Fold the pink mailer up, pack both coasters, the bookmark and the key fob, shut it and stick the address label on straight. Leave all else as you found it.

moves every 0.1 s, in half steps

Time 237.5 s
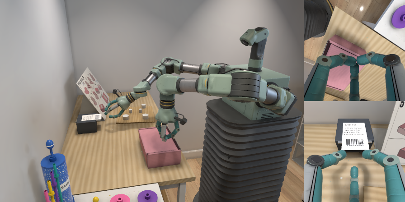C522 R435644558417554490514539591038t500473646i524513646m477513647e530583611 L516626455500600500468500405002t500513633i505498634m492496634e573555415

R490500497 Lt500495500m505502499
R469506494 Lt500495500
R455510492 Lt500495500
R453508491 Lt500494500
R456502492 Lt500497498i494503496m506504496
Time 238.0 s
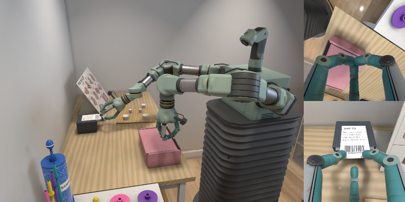C522 R427646557417554490514539591038t500473646i524513646m477513647e527586606 L516626455500600500468500405000t500507634i506496634m494495635e573555415

R460496493e486508453 Lt500491492i486508488m514509488
R470496496 Lt500485487i479512479m521513479
Lt500482484i475513473m525514473
hold
Lt500483485i476513475
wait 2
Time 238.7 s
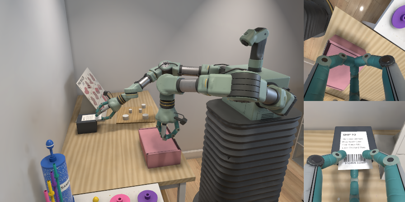C522 R422646556417554490514539591038t500473646i524513646m477513647e525587600 L516626455500600500468500405000t500507632i505498633m495497633e573555415

R504496499
hold
R506496500
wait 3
Rt500505500i496498500m504497500
hold
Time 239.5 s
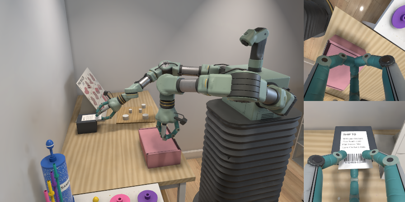C522 R422645556417554490514539591034t500475647i522513646m478512647e526587600 L516626455500600500468500405000t500507632i505498633m495497633e573555415

Rt500505500i496498500m505497500
Rt500505500i496498500m505498500
Rt500505500i496498500m505498500
Rt500505500i496498500m505497500
Rt500505500i496498500m505497500
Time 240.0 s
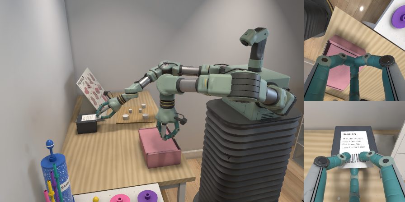C522 R422645556417554490514539591020t500483647i517510646m485509647e526587600 L516626455500600500468500405000t500507632i505498633m495497633e573555415

Rt500505500i496498500m505497500
Rt500505500i496497500m505497500
Rt500505500i496497500m505497500
Rt500505500i496497500m505497500
Rt500505500i496498500m505497499
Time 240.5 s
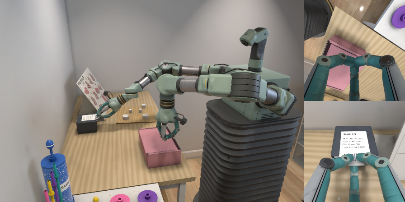C522 R422645556417554490514539591006t500490647i511506647m492505647e526587600 L516626455500600500468500405000t500507632i505498633m495497633e573555415

Rt500505500i495498500m505497499
Rt500506500i495498500m501499499
Ri495497500
R502496501t500503498i498499499m504498498
R502492501t500506496i494496496m510494495
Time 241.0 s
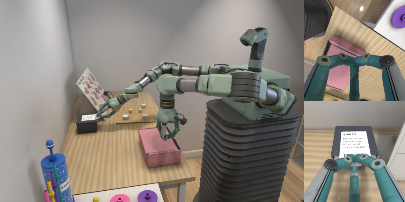C522 R422645556417554490514539591001t500493648i507505648m491505648e526587600 L516626455500600500468500405000t500507632i505498633m495497633e573555415

R500488500t500510494i489493492m515491492
R501482498t500511494i488493492m515491491
R499476498t500509495i491495494m513493492
R495468497m512493493
R491462495
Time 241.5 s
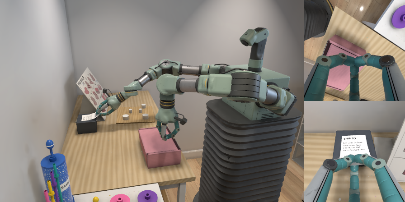C522 R421641556416554490514539591000t500494647i506504646m493504647e526585599 L516626455500600500468500405000t500507632i505498633m495497633e573555415

R487456494
R485452494
R485444494i490495494m512492492
R488436497t500509495i490494494m513492492
R492432500
